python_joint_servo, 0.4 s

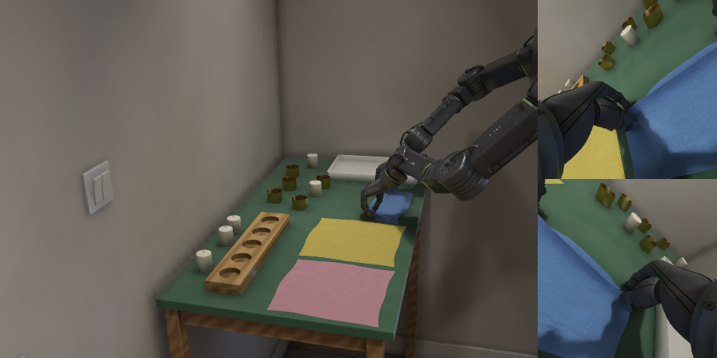R joints 56 45 -96 95 19 -52 84, 524 -203 14, 0 -1 -100, 100 -6 1, 0, tips 13 39 104, 17 48 106, 6 47 106, -10 39 102, -23 40 92. L joints 42 12 -73 78 9 -66 68, 536 -14 14, 1 0 -100, -100 6 -1, 0, tips 16 -37 104, 18 -50 105, 2 -43 107, -11 -39 102, -23 -41 92. Torso joints 866. Base. Camera 264 1646 749, 32 -88 -35, -95 -32 -5
right.servo_j([0.983, 0.792, -1.671, 1.654, 0.334, -0.915, 1.469])
right.gripper.move(0.000)
right.move_thumb(0.013, 0.039, 0.104)
right.move_index(0.017, 0.048, 0.106)
right.move_middle(0.006, 0.047, 0.106)
right.move_ring(-0.010, 0.039, 0.102)
right.move_little(-0.023, 0.040, 0.092)
left.servo_j([0.735, 0.209, -1.282, 1.357, 0.158, -1.154, 1.179])
left.gripper.move(0.000)
left.move_thumb(0.016, -0.037, 0.104)
left.move_index(0.018, -0.050, 0.105)
left.move_middle(0.002, -0.043, 0.107)
left.move_ring(-0.011, -0.039, 0.102)
left.move_little(-0.023, -0.041, 0.092)
torso.move(0.866)
base.move(0.000, 0.000, 0.000)

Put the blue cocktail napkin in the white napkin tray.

right.servo_j([0.991, 0.806, -1.668, 1.688, 0.344, -0.933, 1.465])
right.move_thumb(0.017, 0.070, 0.086)
right.move_index(0.017, 0.030, 0.098)
right.move_middle(0.004, 0.034, 0.100)
left.servo_j([0.736, 0.220, -1.278, 1.396, 0.166, -1.184, 1.177])
left.move_thumb(0.017, -0.066, 0.087)
left.move_index(0.017, -0.034, 0.098)
left.move_middle(0.004, -0.029, 0.100)
